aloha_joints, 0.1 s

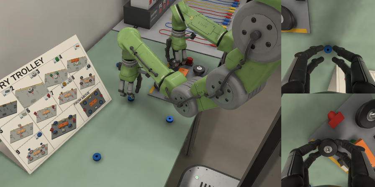R joints 16 -26 49 78 135 126 -20, 402 -290 33, 0 0 -100, -76 65 0, 33, tips 19 -25 145, 18 24 145, -18 26 145, -18 -26 145. L joints -26 13 15 77 132 132 69, 487 0 47, 0 0 -100, -2 100 0, 21, tips 19 19 146, 18 -19 147, -18 -19 147, -18 19 147. Torso joints 816. Base. Camera 117 683 785, 31 -65 -69, -90 -43 0
[-0.452, 0.220, 0.261, 1.346, 2.296, 2.304, 1.198, 0.17, 0.019, 0.019, 0.146, 0.018, -0.019, 0.147, -0.018, -0.019, 0.147, -0.018, 0.019, 0.147, 0.278, -0.449, 0.853, 1.363, 2.360, 2.204, -0.345, 0.26, 0.019, -0.025, 0.145, 0.018, 0.024, 0.145, -0.018, 0.026, 0.145, -0.018, -0.026, 0.145, 0.816, 0.000, 0.000, 0.000]

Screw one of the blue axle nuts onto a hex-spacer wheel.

[-0.454, 0.235, 0.210, 1.322, 2.362, 2.202, 1.266, 0.17, 0.019, 0.018, 0.146, 0.018, -0.018, 0.147, -0.018, -0.017, 0.146, -0.018, 0.018, 0.147, 0.278, -0.448, 0.850, 1.362, 2.363, 2.199, -0.350, 0.26, 0.019, -0.026, 0.145, 0.018, 0.025, 0.145, -0.018, 0.027, 0.145, -0.018, -0.027, 0.145, 0.816, 0.000, 0.000, 0.000]
